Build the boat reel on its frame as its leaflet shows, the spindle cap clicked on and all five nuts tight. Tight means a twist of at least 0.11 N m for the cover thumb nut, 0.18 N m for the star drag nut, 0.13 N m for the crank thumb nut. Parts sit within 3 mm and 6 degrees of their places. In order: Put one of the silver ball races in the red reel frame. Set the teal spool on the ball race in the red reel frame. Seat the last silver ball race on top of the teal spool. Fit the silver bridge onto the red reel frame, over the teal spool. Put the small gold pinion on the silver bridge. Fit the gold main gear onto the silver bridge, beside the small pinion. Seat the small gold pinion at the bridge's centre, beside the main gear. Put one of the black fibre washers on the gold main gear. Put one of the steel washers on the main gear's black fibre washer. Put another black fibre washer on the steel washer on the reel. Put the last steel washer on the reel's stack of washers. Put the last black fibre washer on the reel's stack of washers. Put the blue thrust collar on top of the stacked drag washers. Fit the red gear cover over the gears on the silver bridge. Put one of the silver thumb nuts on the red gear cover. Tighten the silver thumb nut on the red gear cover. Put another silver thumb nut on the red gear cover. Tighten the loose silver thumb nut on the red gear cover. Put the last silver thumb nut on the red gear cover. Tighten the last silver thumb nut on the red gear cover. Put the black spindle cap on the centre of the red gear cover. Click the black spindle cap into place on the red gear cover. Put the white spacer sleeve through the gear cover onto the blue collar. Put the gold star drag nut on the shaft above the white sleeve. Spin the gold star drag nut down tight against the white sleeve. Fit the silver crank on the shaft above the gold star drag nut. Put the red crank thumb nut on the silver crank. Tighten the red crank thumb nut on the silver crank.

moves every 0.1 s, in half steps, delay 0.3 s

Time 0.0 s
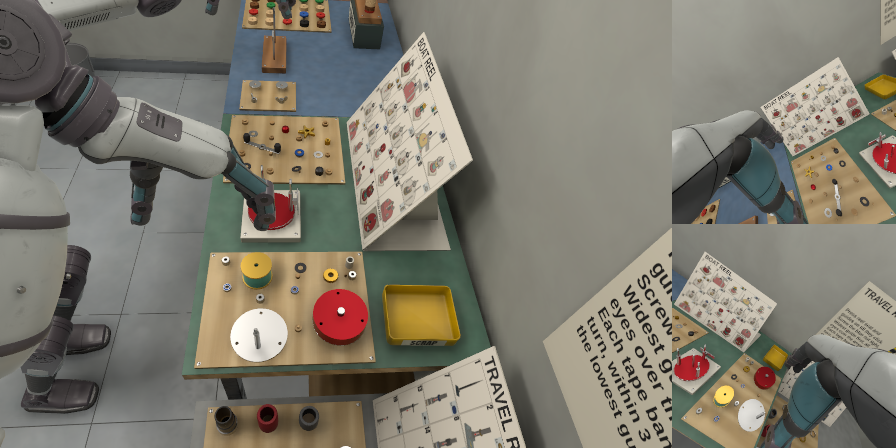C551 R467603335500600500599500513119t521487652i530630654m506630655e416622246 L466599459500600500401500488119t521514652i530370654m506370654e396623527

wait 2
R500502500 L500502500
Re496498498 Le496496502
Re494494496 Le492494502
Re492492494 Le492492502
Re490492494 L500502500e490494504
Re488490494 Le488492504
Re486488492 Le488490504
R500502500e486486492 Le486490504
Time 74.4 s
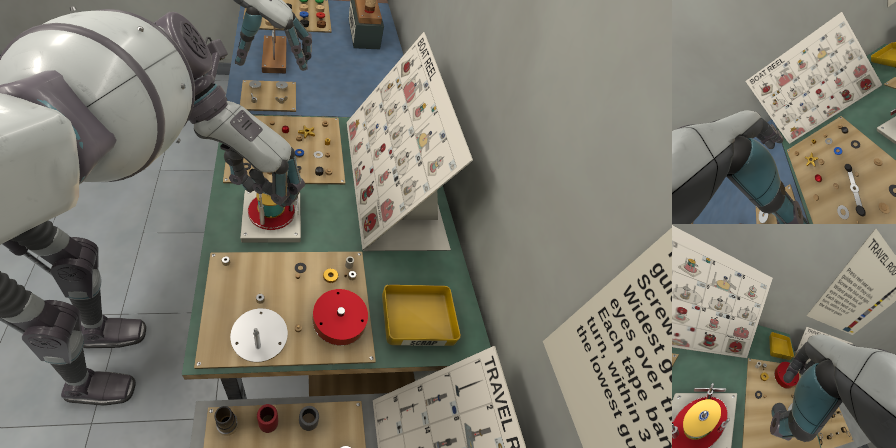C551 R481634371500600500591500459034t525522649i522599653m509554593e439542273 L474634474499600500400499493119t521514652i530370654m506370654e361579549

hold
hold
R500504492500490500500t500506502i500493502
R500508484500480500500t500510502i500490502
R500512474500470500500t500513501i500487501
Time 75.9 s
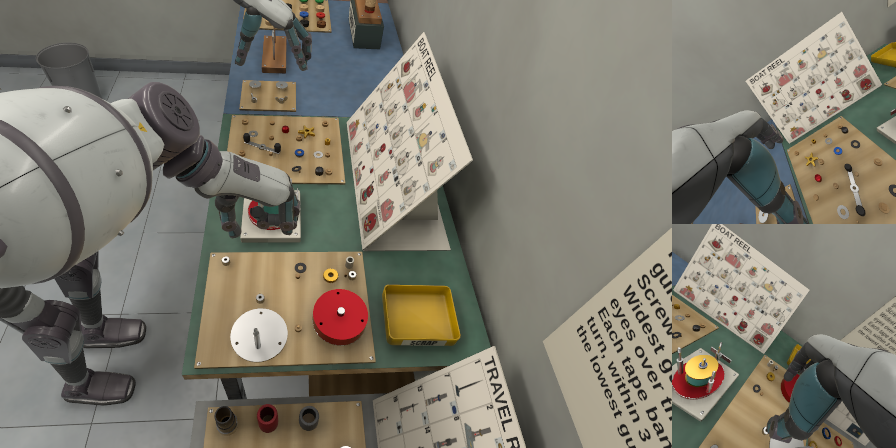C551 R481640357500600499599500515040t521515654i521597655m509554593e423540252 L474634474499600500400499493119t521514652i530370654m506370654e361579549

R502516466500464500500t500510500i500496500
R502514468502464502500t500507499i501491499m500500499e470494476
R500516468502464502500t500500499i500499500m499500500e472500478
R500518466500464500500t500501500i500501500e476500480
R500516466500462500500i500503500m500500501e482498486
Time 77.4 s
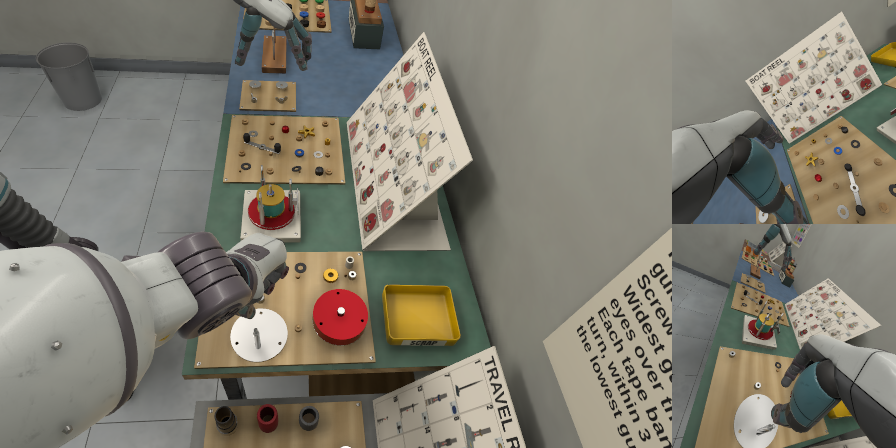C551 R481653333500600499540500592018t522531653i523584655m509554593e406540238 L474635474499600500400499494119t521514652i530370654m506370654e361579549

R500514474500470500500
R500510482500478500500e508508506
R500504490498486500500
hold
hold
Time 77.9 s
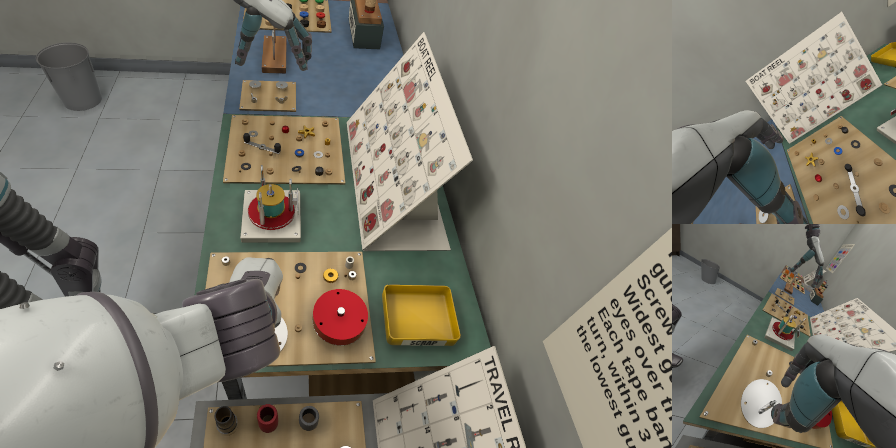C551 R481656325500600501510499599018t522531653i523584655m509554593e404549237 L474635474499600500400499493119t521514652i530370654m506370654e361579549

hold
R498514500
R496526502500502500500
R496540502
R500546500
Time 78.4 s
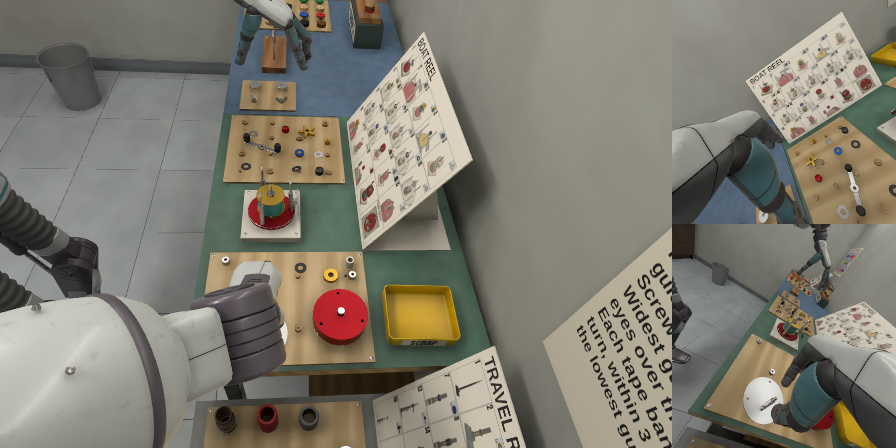C551 R481657324500600500506500600018t522531653i523584655m509554593e406548237 L474634474499600500400499493119t521514652i530370654m506370654e361579549

R500552498
R500548500e512520512
R500536500
R500522500
R498510500
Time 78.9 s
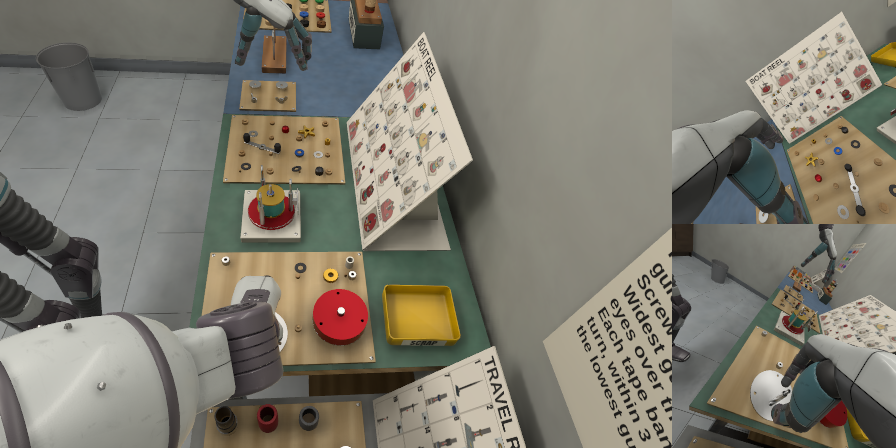C551 R480668325500600500507500600018t522531653i523584655m509554593e407554239 L474635474499600500400499493119t521514652i530370654m506370654e361579549

R500502500
hold
Rt500503500
Rt500506500i500496501
hold
Rt500505500i501495500
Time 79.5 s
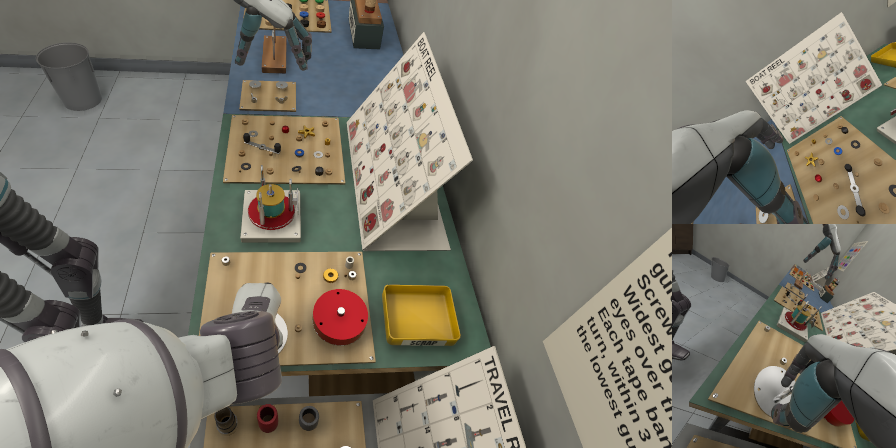C551 R480672325500600500507500600018t522531653i523584655m509554593e409556241 L474634474499600500400499494119t521514652i530370654m506370654e361579549

Rt500505500i501494500
Rt500505500i501493500
Rt499505500i500494500
Rt500505500i501493500
Rt500505500i501493500
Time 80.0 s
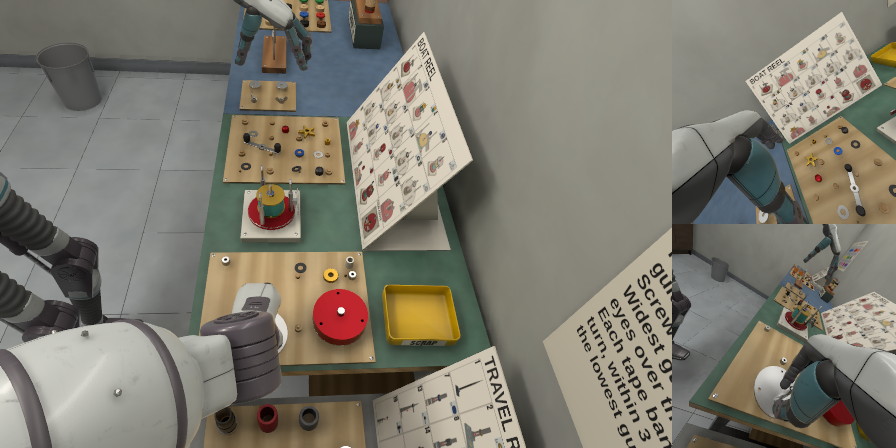C551 R480672325500600500507500600008t522538654i524579655m509554593e409556241 L474634474499600500400499493119t521514652i530370654m506370654e361579549

Rt500503500i501493500
Rt500502499i500497499
Rt501506498i501494497m500500498
Rt501508497i501493497m500499496
hold
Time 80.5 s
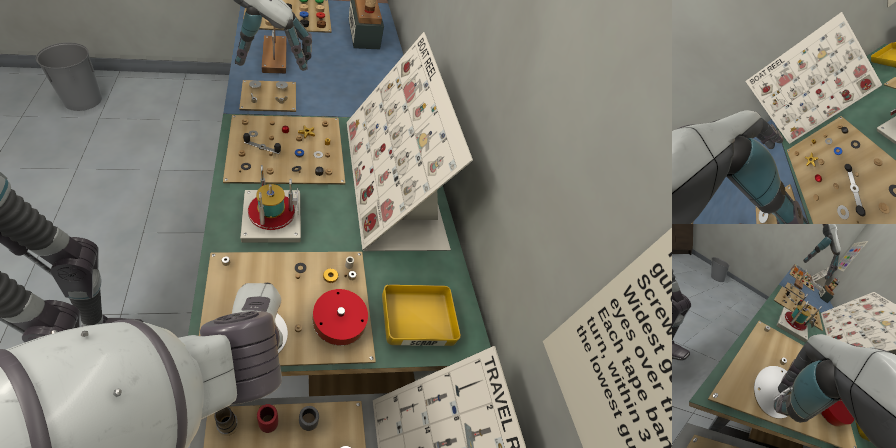C551 R480672325500600500507500600000t521544654i524571656m509554593e409556241 L474634474499600500400499493119t521514652i530370654m506370654e361579549

Rm500500496
Ri501492498m500500496
Rm500500496
R500498500m500500496
R500488500
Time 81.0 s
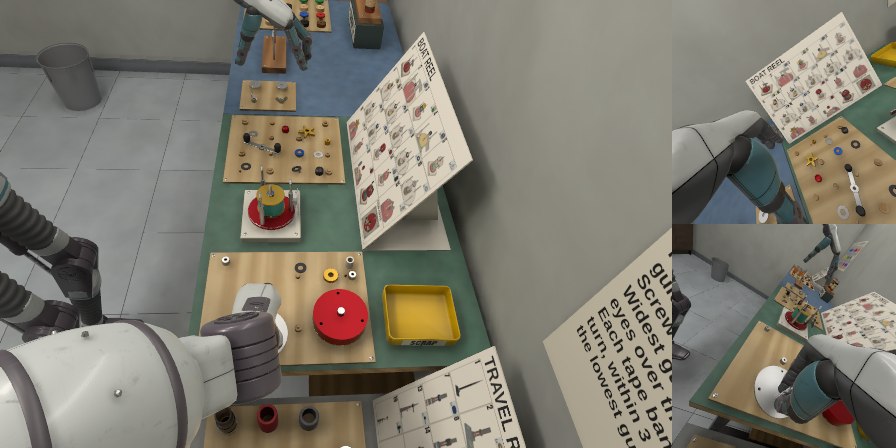C551 R480672325500600500507500600000t521545653i524570655m509553589e409556241 L474634474499600500400499493119t521514652i530370654m506370654e361579549

R500476500m500500497
R500464506500504500500
R498458518502510500500t501507499m500501498
R496454536502522500500e498466494
R494454550502532500500e504454498
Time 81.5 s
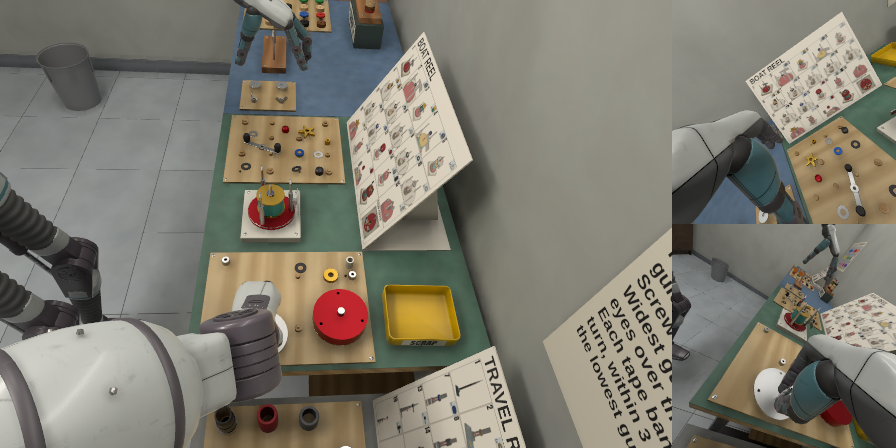C551 R480670325500600500507500600000t521544653i524570656m509554584e408555240 L474634474499600500400499493119t521514652i530370654m506370654e361579549

R494454556502536498500e504454500
R494456556504536498500e504464502
R494458554504532498500e508468506
R492462550504530500500e506478504
R494462550504530500500e500498500
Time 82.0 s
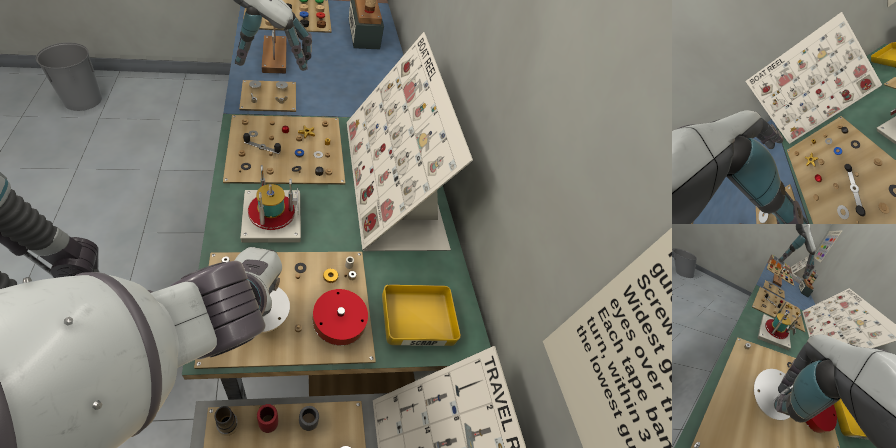C551 R480659334501600500528499596000t521545654i524570656m509555582e408546239 L474634474499600500400499493119t521514652i530370654m506370654e361579549

R494464550502532500500e494522494
R494460550502532498500e494530496
R494458552502534498500e500528502
R496454556502538498500e510524510
R495458560502538498500e520524518
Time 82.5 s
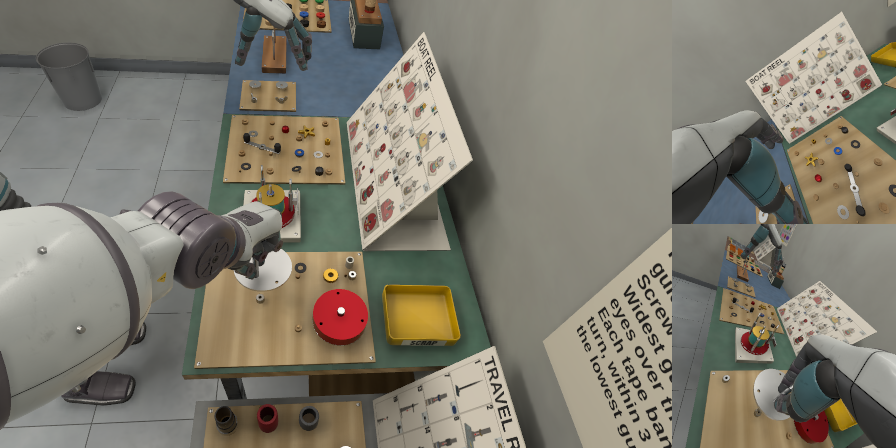C551 R478648348501600502555498584000t521545654i524570656m509555582e408543239 L474635474499600500400499494119t521514652i530370654m506370654e361579549

R495464562502538498500e530526526
R495472564502538496500e538528536
R493482568502538496500e550530548
R493490572502538498500e559534560
R493498574502538498500e565536571
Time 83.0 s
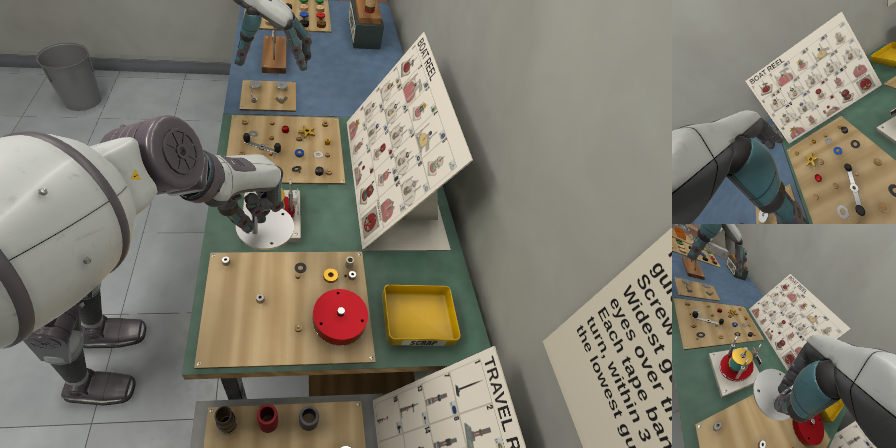C551 R477637363503600503579496561000t521545654i524570656m509555582e412549243 L474634474499600500400499493119t521514652i530370654m506370654e361579549

R493500576500536496500e567536581
R493502576498536498500e569536591
R491504576498538498500e567536601
R491508572498538498500e561536603
R492514556498534498500e547534594
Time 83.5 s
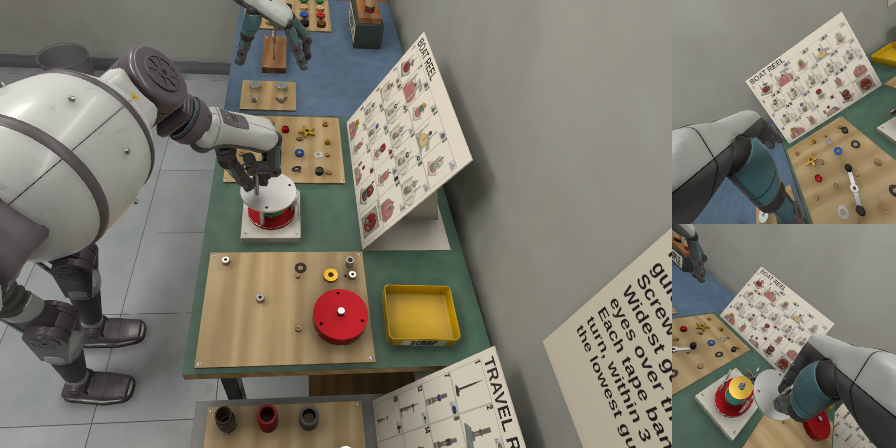C551 R475635381507600503595492530000t521545654i524570656m509555582e427558259 L474634474499600500400499493119t521514652i530370654m506370654e361579549

R494526538498528498500e533536574
R498526518498518498500e516528546
R498522506498510500500e506516522
hold
hold
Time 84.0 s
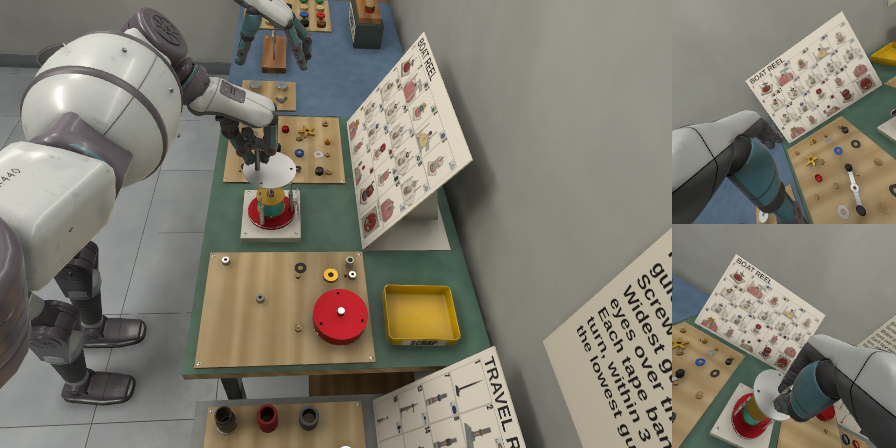C551 R474637397509600501600491499000t521545654i524570656m509555582e440567282 L474635474499600500400499493119t521514652i530370654m506370654e361579549

hold
hold
R500504498
R498508498
R496510498
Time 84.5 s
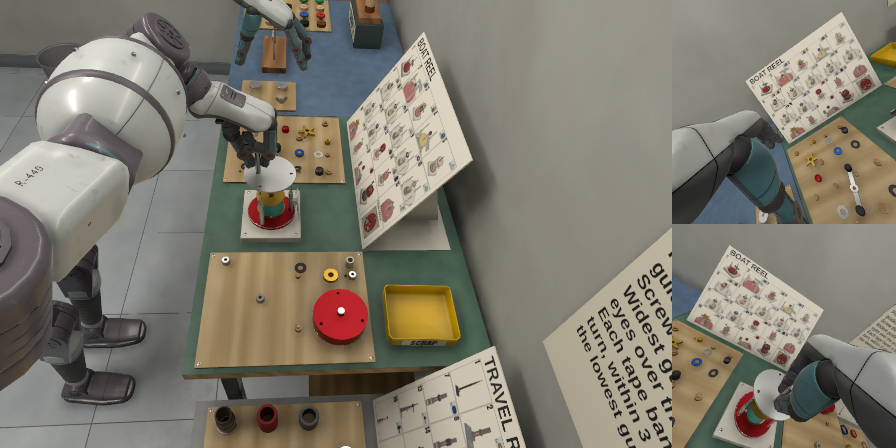C551 R474640398509600500599491495000t521545654i524570656m509555582e441569285 L474634474499600500400499494119t521514652i530370654m506370654e361579549

R498508500
hold
hold
R498500500
hold
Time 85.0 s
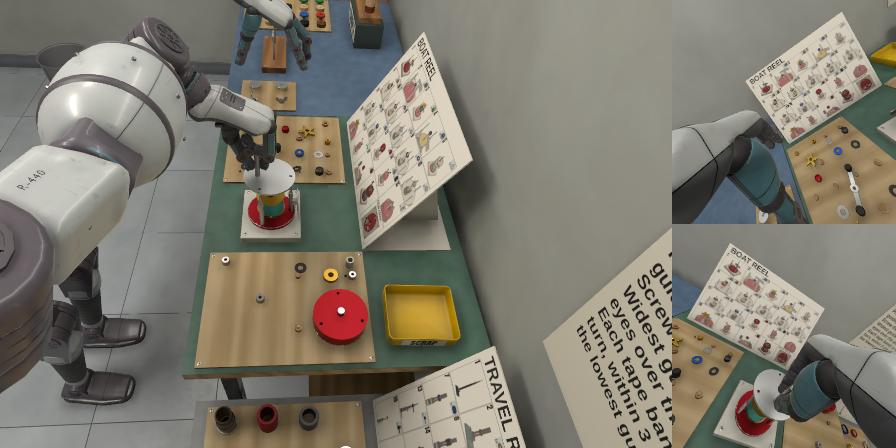C551 R473642398509600499599491495000t521545654i524570656m509555582e441571285 L474634474499600500400499493119t521514652i530370654m506370654e361579549

hold
hold
R500506500500498500500
R500512500
R498514500502500500500
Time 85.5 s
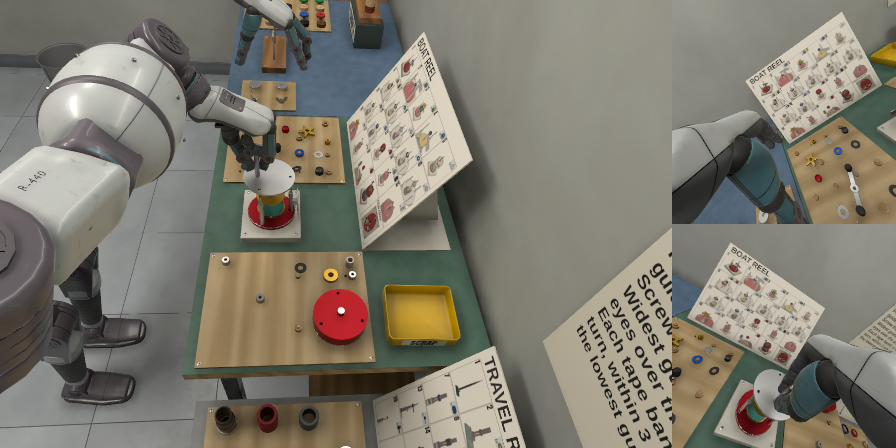C551 R473642398509600499599491495000t521545654i524570656m509555582e441571285 L474634474499600500400499493119t521514652i530370654m506370654e361578549

R498512500
R500506500
hold
hold
hold
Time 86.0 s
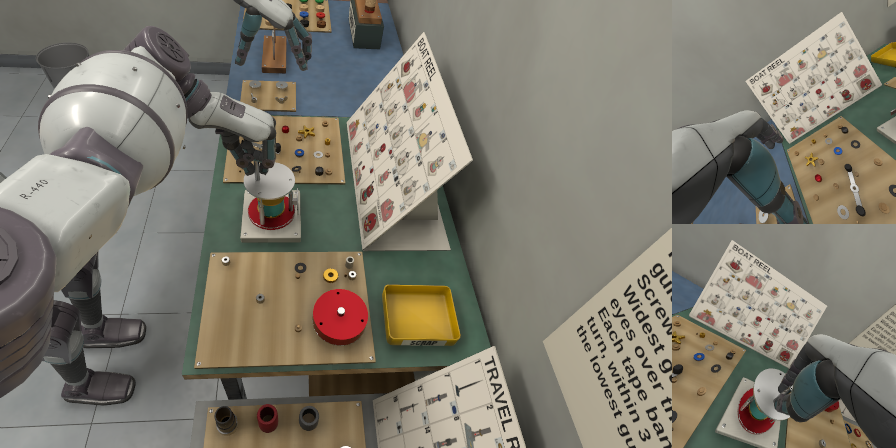C551 R473645398509600500599491495000t521545654i524570656m509555582e440572284 L474635474499600500400499493119t521514652i530370654m506370654e361579549

R502504500500500504500
R504510500500498506500
R504516500500498506500
R502518500500500506500e502500504
R500520500
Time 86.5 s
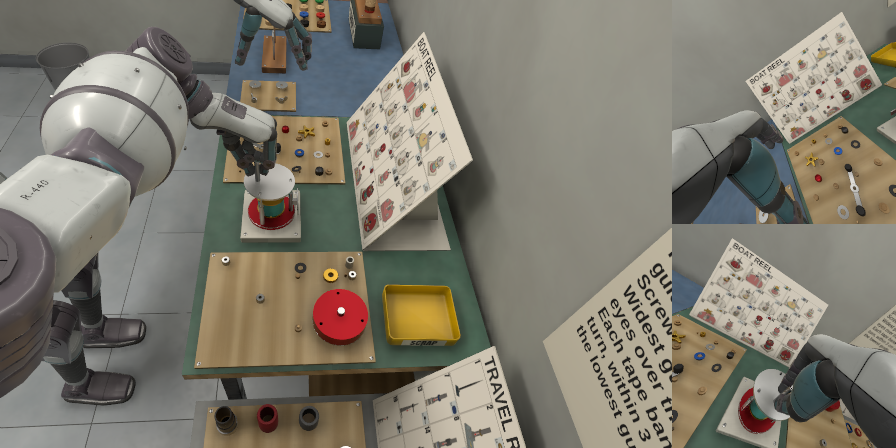C551 R473646398507600500600493496000t521545654i524570656m509555582e440573284 L474634474499600500400499493119t521514652i530370654m506370654e361578549

R500520500
R500520500
R500514500
R500508500
hold
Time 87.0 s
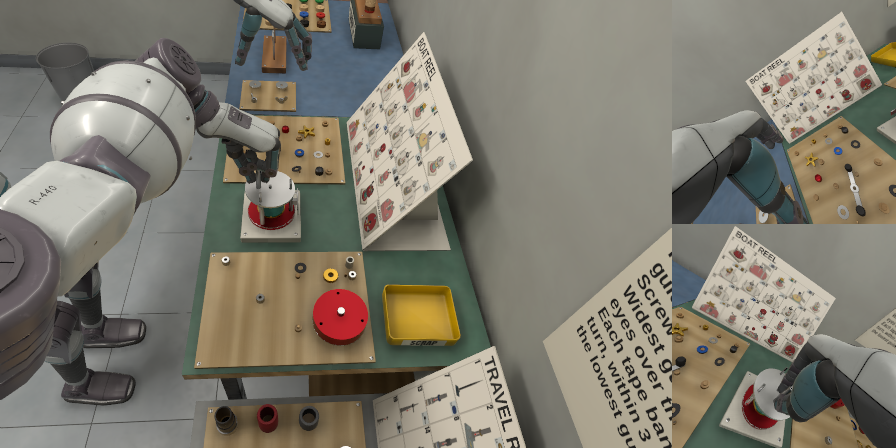C551 R473651398504600500600496496000t521545654i524570656m509555582e440574285 L474635474499600500400499493119t521514652i530370654m506370654e361579549

hold
hold
Li499500500m500508500
Li496500500m500532494
Li493500499m501562471
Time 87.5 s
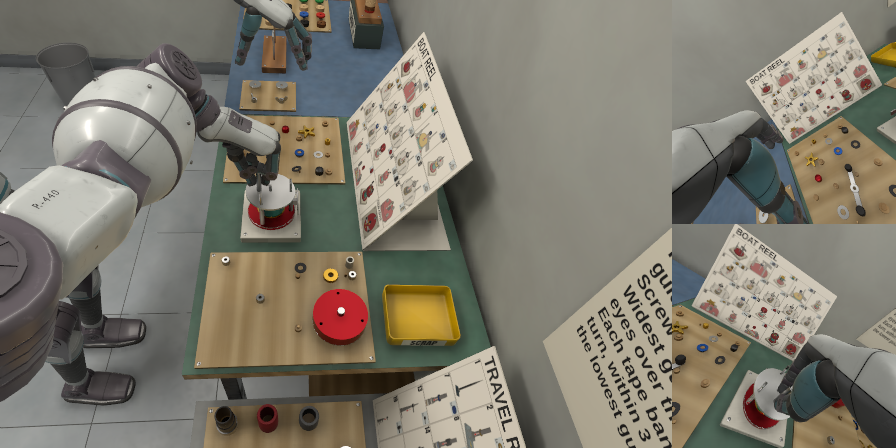C551 R474652398504600500600496496000t521544654i524570656m509555582e439575285 L474634474499600500400499493119t521514652i530370654m506370654e361579549

Li493500499m502564445
Lm502541451
hold
Lm501503491
Lm501501493
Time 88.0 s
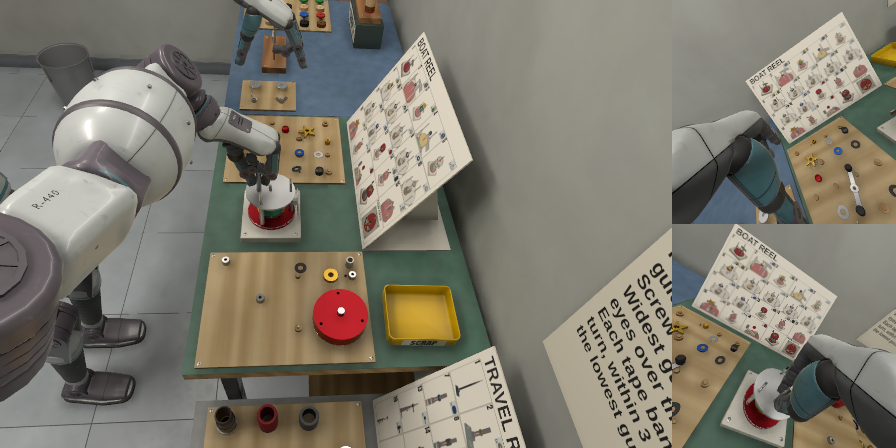C551 R474652398504600500600496496000t521544654i524570656m509555582e439575285 L474634474499600500400499493088t521514652i523371653m507439614e361579549

hold
hold
hold
Rt502505499i501495499m500500499 L508510496500498500500t500498501i500509502
Rt500501500i500499500m500500499 L518522492500496500500t500495501i500512502
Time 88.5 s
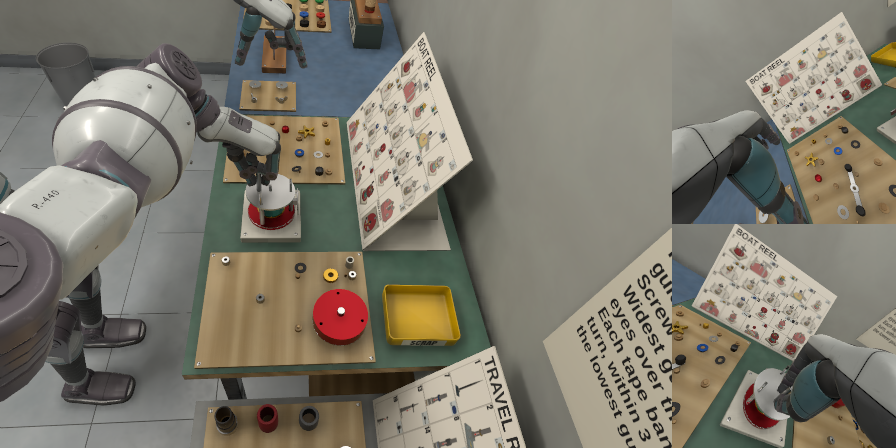C551 R474652398504600500600496496000t521544654i524570656m509555582e439575285 L474634474499600500400499493085t521514652i522371653m509446593e361579549

Rt500499500i500501500m500500501 L536542486500492500500t500492501i500514501e534532478
R500498500m500500501 L550558480500488498500t500489501i500512500e546544466
R500488500t500499500 L560568473500486498500t500488501i500511500
R502470500t500499500i500501500 L562570471500486498500i500511498
R500450500t500497500i499504500e508470498 L564572471502486498500t500495499i500511493
R500436498t500493499i499507499m500500503e508460494 L562574471502486498500t500494499i501510487
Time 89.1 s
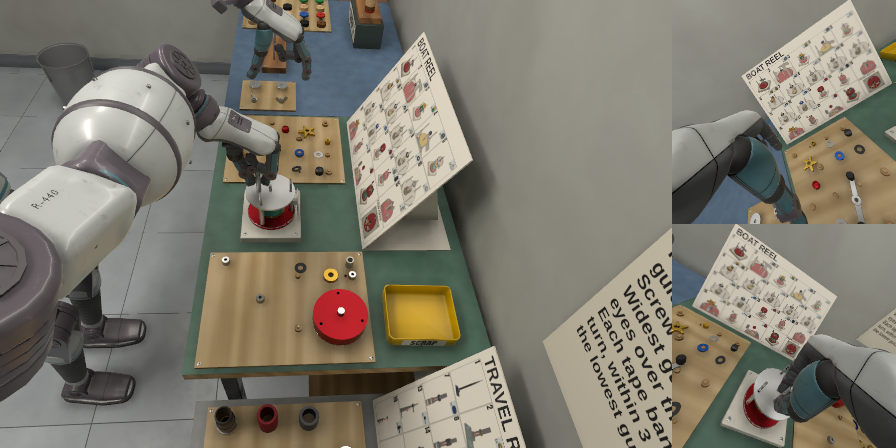C551 R473652398504600500600496496000t521543654i524571656m509555582e439575285 L481643471499600500401499488070t521506654i522386654m509446593e367585545

R504432488498498500500t500493499i499508499m500499506e502458482 L562574473502486498500t500491500i503509484
R508440470498496502500t500496499m500500505e492462466 L560570473502486498500t500491498i503509488
R515464438500496502500t500499500m500501505e473468436 L550562476502488498500t500490492i502509493
R523490406500496502500i500501500m500500503e453472410 L540548480502490498500t502489485i501510498
R527504390500494504500m500500503e441478400 L528532488t502489482i500506500
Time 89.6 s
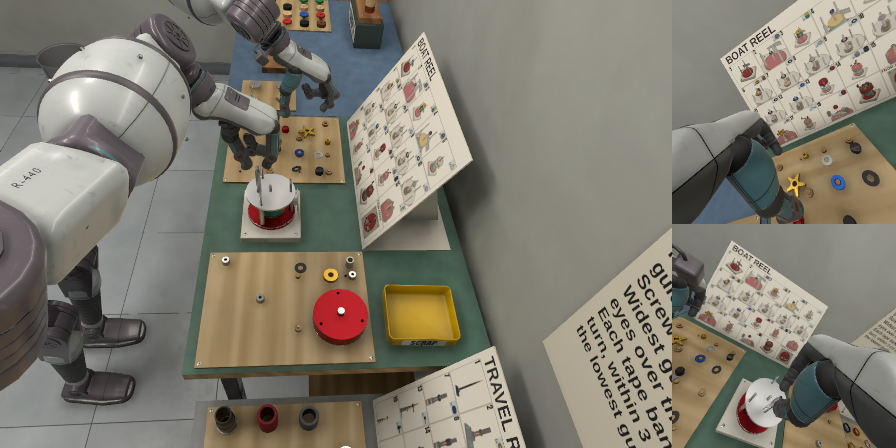C551 R474639397505600500600495497008t521537653i524577655m509554585e440568283 L498662464499600499403499475048t522493653i523405642m509446593e381600530

R527508390500494504500m500500503e435480405 L518518492500496498500t502491487i501505500
R527514392500494502500e433482411 Lt501491493i501505500
R527512394500494502500m500500502e431480419 L504500500t500491498
R525514398500496502500e433484427 Lt500492499
R525512402502496502500e435484437 Lt500496500
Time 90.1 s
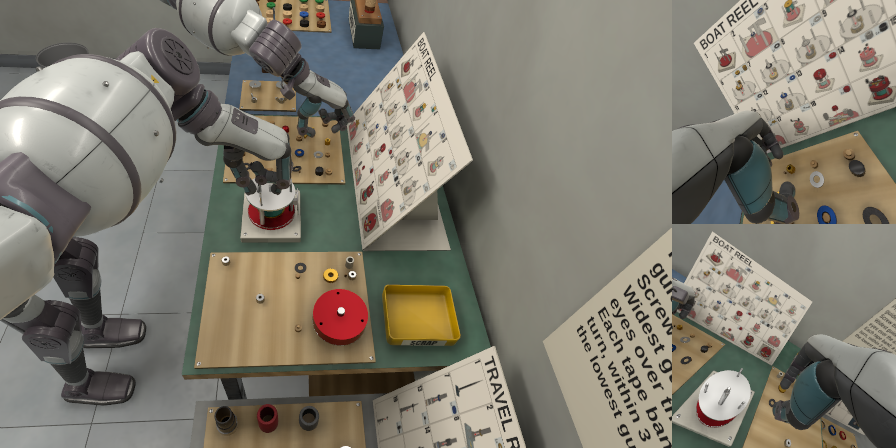C551 R479635377503600500600497501011t521536653i523580655m509554590e429561261 L507673460499600500405499469026t524477637i525416635m509446593e389607520

R521512416502496502500e448486450 Lt500498500
R517508434500496500500e460488464 Lt500498500
R512506458
R508500476 Lt500498499i500503499m500500499
R504502488 Lt500499500i499500500m499500500
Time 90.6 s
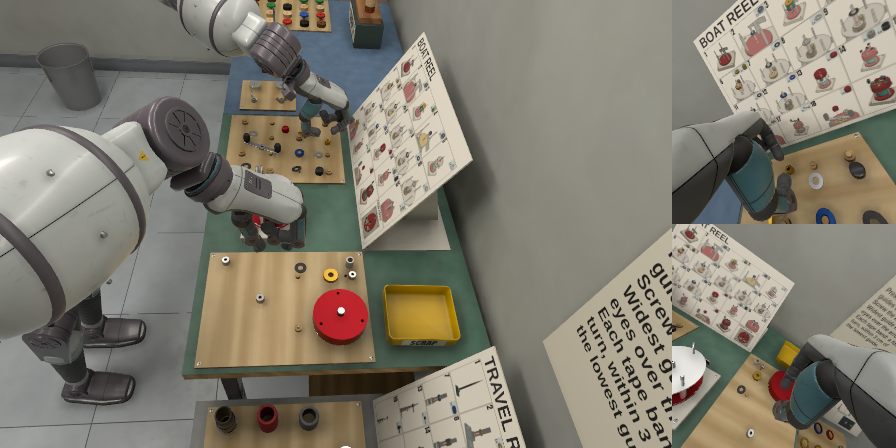C551 R486639348500600500600500506011t521536653i523580655m509554592e412556243 L508673459500600500405500468013t524466633i526421635m509446593e389607520

Lt500499500i500501500
Li500498500m500500501
Lt500499500i500499500
L500502500
L502510502
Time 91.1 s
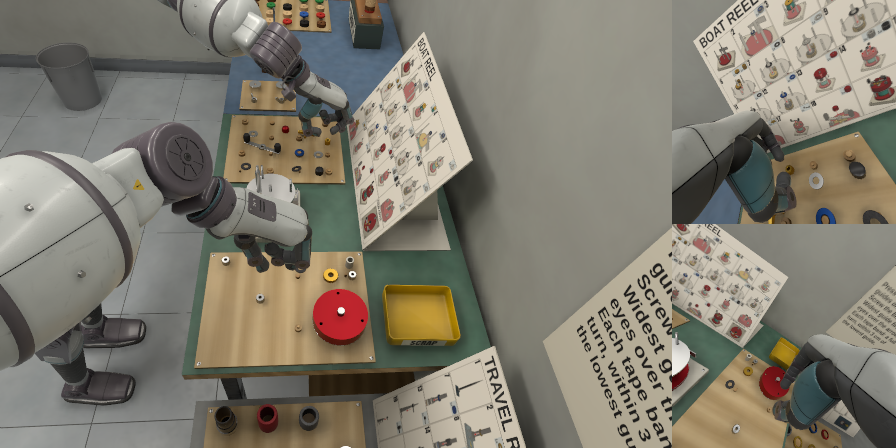C551 R488640341501600500600499507011t521536653i523580655m509554592e408556240 L508673460500600500405500468010t524464633i526422635m508446593e389608520

L506520504
L508528504
L508530502
L504526500502500498500
L502518502
L500508500
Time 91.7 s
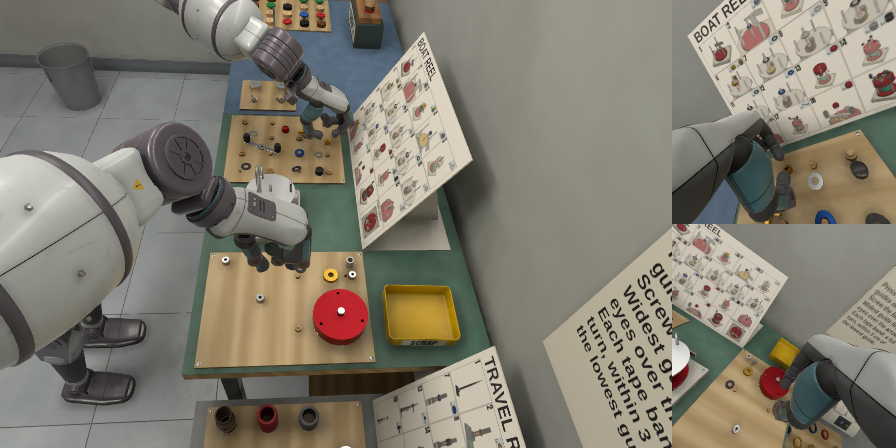C551 R488640342501600500600499507011t521536653i523580655m509554592e408556240 L509677460500600500405500468010t524463633i526421635m509446593e389609518

L500502500
hold
R500500500500500502500 Lt500499500i500501500
Lt500495500i501504500
hold
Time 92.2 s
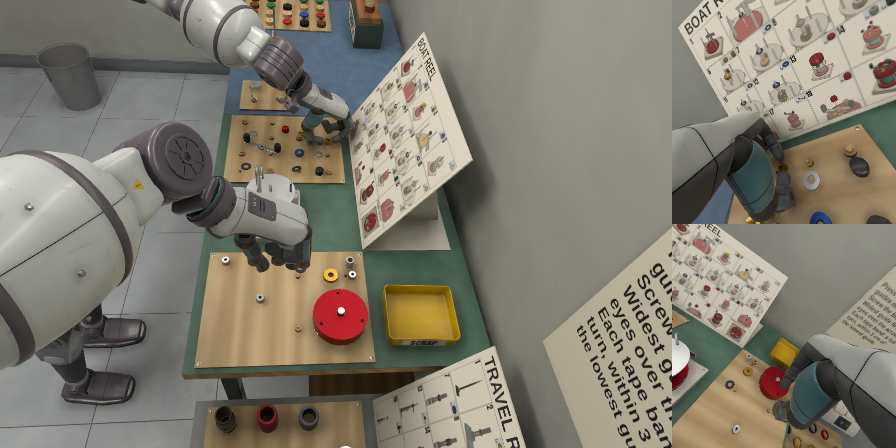C551 R488640342501600500600499507011t521536653i523580655m509554592e408555240 L510681460500600501405501468010t524463633i526421635m509446593e389610517

Li500504500
Lt500497500i500504500
Li500504500
Lt500501500i500500501
Lt500500499i500501499m500500499
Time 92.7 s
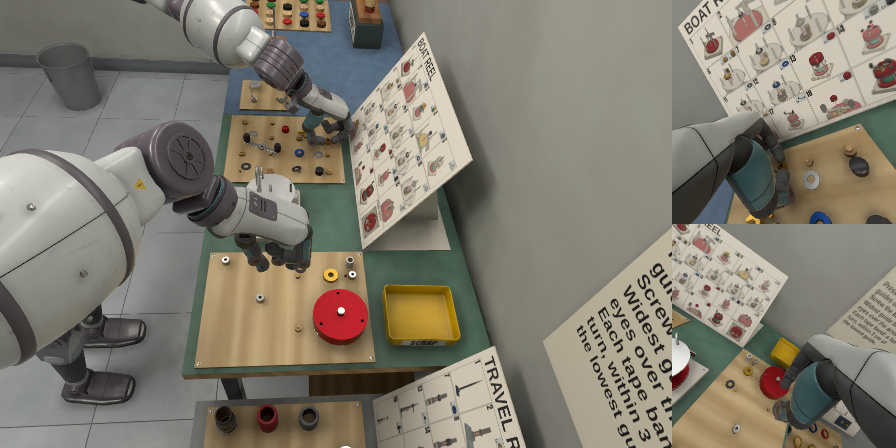C551 R488640342500600500600500507011t521536653i523580655m509554592e408555240 L510681460500600501405501468003t524459633i527425635m509446593e389611517

Lt500499498i500502498m500501496
hold
Lt500497499i500503499m500500496
L500498500m500500496
L500486500m500500496
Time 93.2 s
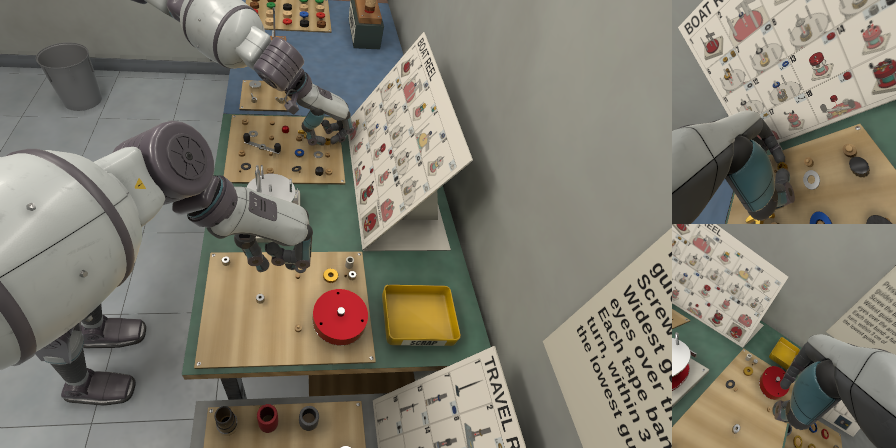C551 R488640342500600500600500507011t521536653i523580655m509554592e408555240 L510681460500600501405501468002t524459633i527427635m509446592e389611517

L498474498m500500496e504484508
L494466486500512500500m500500496
L488464472500524502500m500500496
L482470462498532502500m500499497
L482470458498536500500
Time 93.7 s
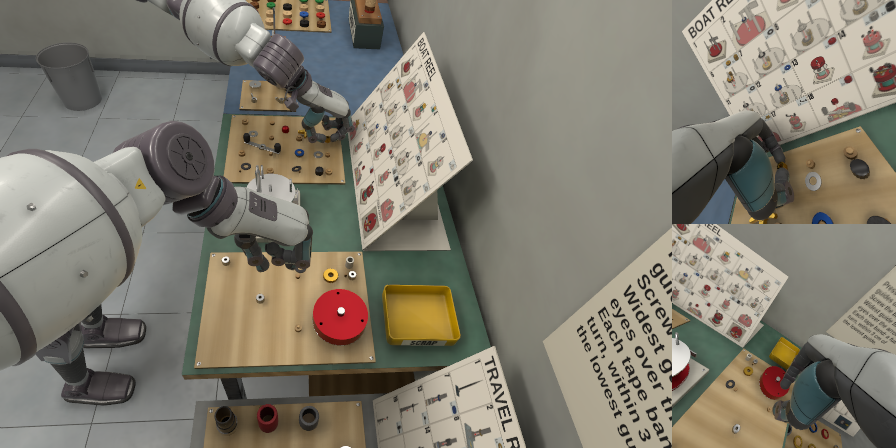C551 R488640342500600500600500507011t521536653i523580655m509554592e408555240 L509678460501600501405501468000t524458632i527428635m509446585e389609518

L482470456498538500500
L480470454500538500500
L480470454500538500500
L480470456498540502500
L482470456498540502500e510470514
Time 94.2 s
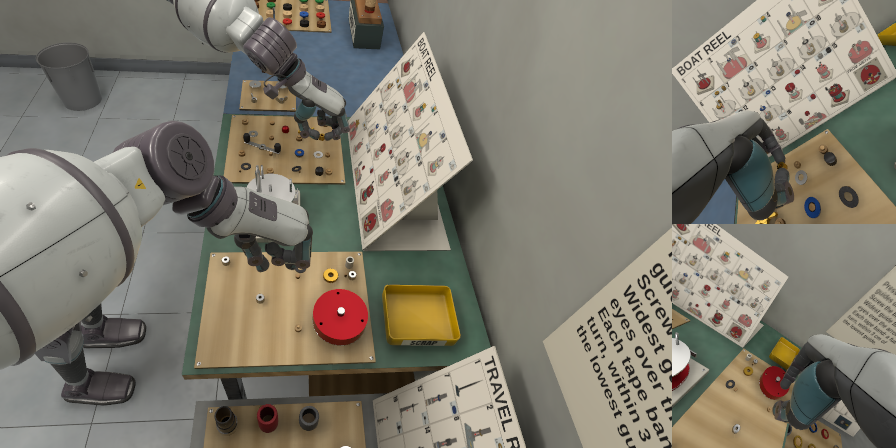C551 R488640342500600500600500507011t521536653i523580655m509554592e408555240 L505670450501600501400501496001t524458632i527428635m509445581e388604522

L482470456498538502500e514472512
L482472456498538502500e514476508
L480472454498538502500e514478506
L482468454498538500500e516476502
L480470456498540500500
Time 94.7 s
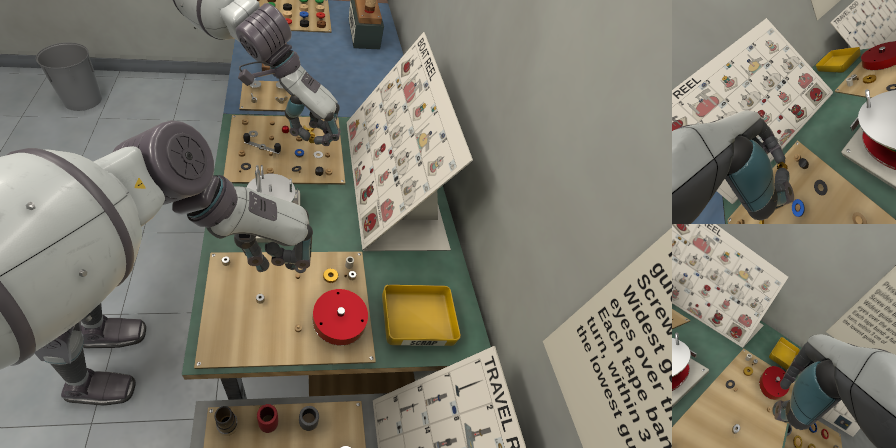C551 R488640342500600500600500507011t521536653i523580655m509554592e408555240 L500662439501600501405500531001t524458632i527428635m509445581e391598525

L480472456498540502500
L482472456498538502500
L482470454498538502500
L482470454498538502500
L480472454498538502500
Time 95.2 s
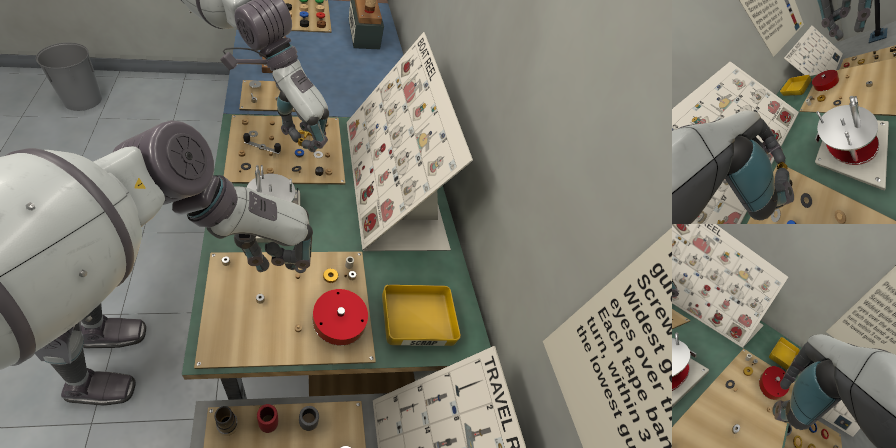C551 R488640342500600500600500507011t521536653i523580655m509554592e408555240 L494655427501600501422500562001t524458632i527428635m509445581e395592526

L480474454500538502500
L480480452500540502500
L480486450498540502500
L480494448498538502500
L478498448500538500500e532500468
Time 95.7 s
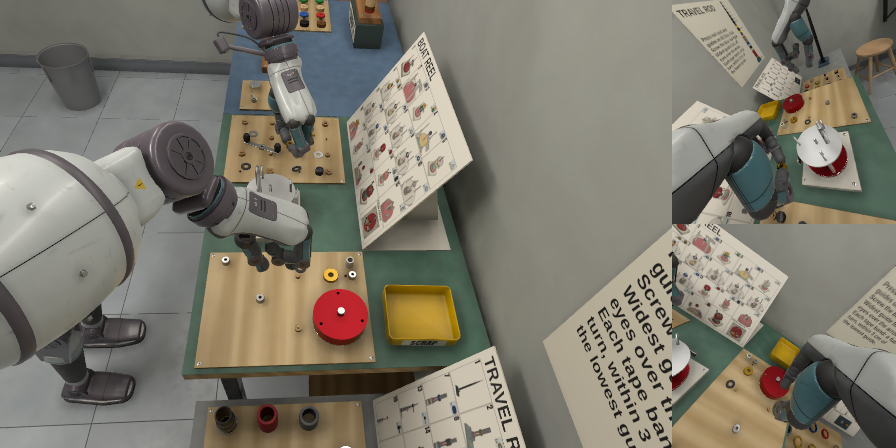C551 R488640342500600500600500507011t521536653i523580655m509554592e408555240 L489647415501600500448500585001t524458632i527428635m509445581e401589523

L478500448500538500500e534500466
L480500452500534502500
L486506466500524502500
L492510482500514500500
hold
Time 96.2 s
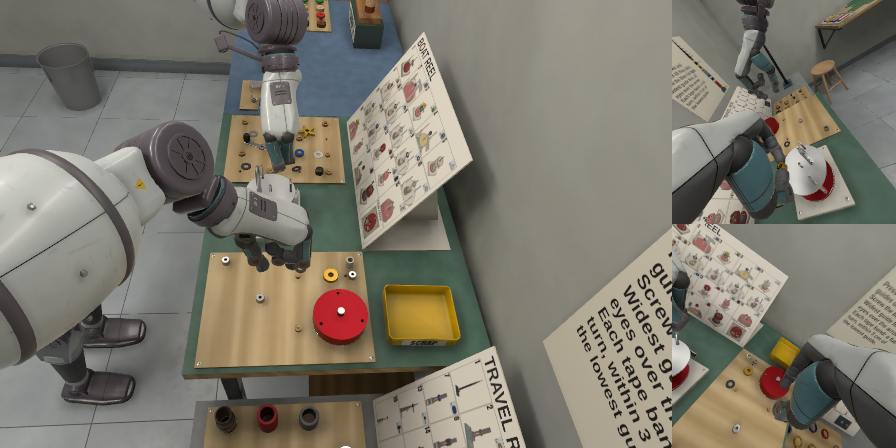C551 R488640342500600500600500507011t521536653i523580655m509554592e408555240 L483646402501600500481500598001t524458632i527428635m509445581e409589515

hold
L500500500
hold
hold
Lt501497499
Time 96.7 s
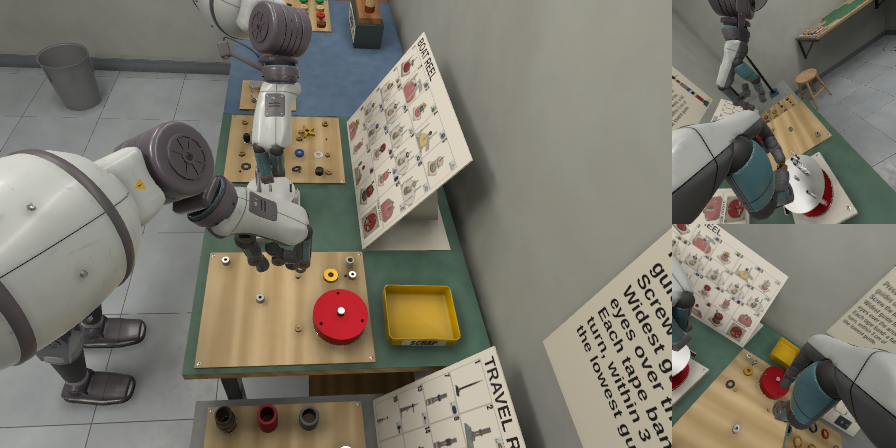C551 R488640342500600500600500507011t521536653i523580655m509554592e408555240 L481647397501600500493500600001t524458632i527428635m509445581e412590511

L500504500
L500510502
L500522502
L500530502
L500536500
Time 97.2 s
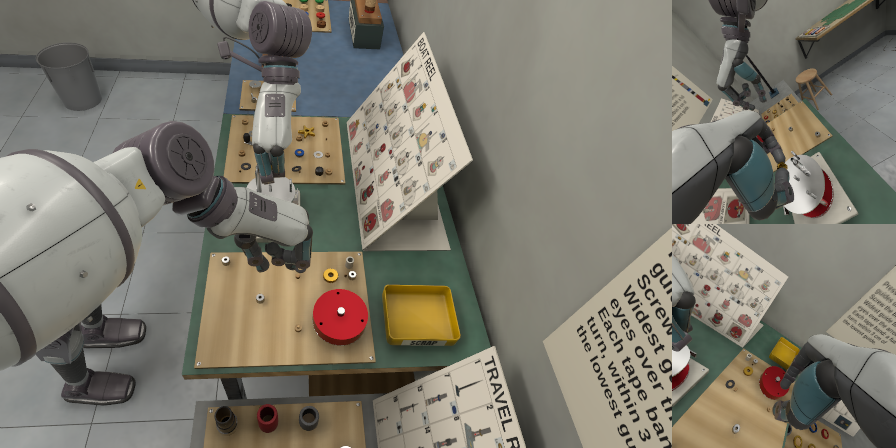C551 R488640342500600500600500507011t521536653i523580655m509554592e408555240 L481647397501600500493500600001t524458632i527428635m509445581e412590511

L500534500
L498528500
L498520500
L500514500
hold
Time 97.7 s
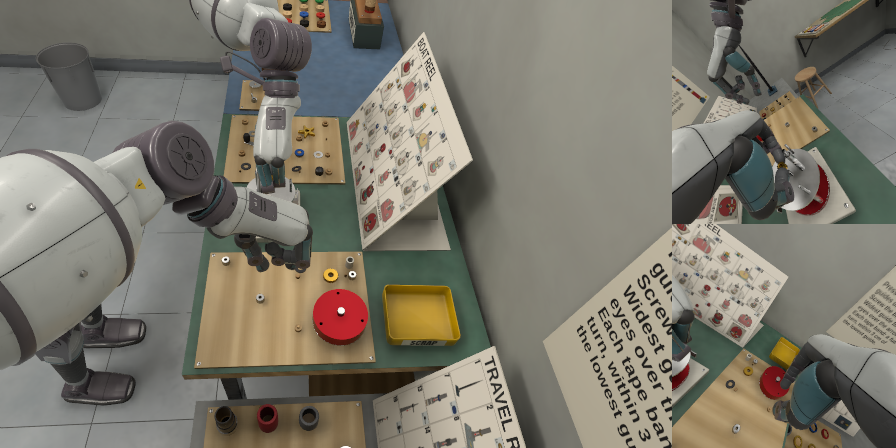C551 R488640342500600500600500507011t521536653i523580655m509554592e408555240 L481655397500600500493500600001t524457632i527428635m509445581e411594509

hold
hold
L500504500
L500510500
L500512500
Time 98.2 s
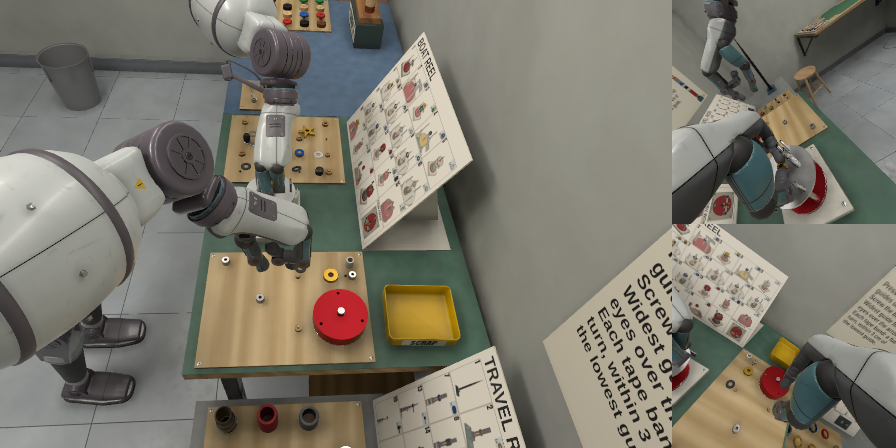C551 R488640342500600500600500507011t521536653i523580655m509554592e408555240 L481658397500600500493500600001t524457632i527428635m509445581e410595509

L500508500
L500504500
hold
hold
hold
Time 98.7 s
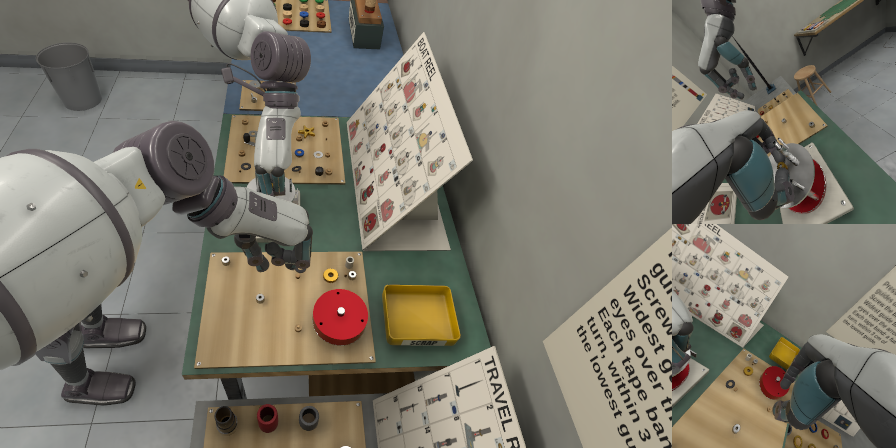C551 R488640342500600500600500507011t521536653i523580655m509554592e408555240 L481660397501600500493500600001t524457632i527428635m509445581e410596509

R498498490 Lt500499500i500501500
R494494476 L500498500t500499500i500501500
R490486454 L500488500t500501500i500499500
R485482438 L500474500
R485482436 L500454500500498500500t500502500i500499500e506474510
R488486444 L502442496500492500500t500499500i500501500
